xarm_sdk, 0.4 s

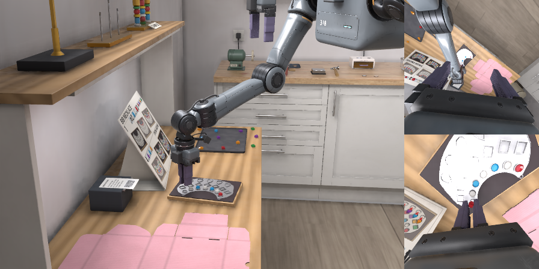R 554 -111 59, 0 0 -100, -46 89 0, 12. L 316 -56 540, 0 0 -100, 0 100 0, 94. Base. Camera 917 1258 709, -28 -90 -32, -95 30 -1
right.set_servo_cartesian([554.1, -110.8, 59.3, -180.0, -0.2, -152.6])
right.set_gripper_position(112)
left.set_servo_cartesian([315.7, -56.3, 539.5, 179.9, 0.0, 180.0])
left.set_gripper_position(850)
base.move(0.0, 0.0, 0.0)

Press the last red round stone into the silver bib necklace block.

right.set_servo_cartesian([559.6, -105.6, 52.7, -180.0, -0.1, -152.6])
right.set_gripper_position(0)
left.set_servo_cartesian([315.5, -56.5, 539.5, 180.0, 0.0, 180.0])
base.move(0.1, 0.2, 0.0)
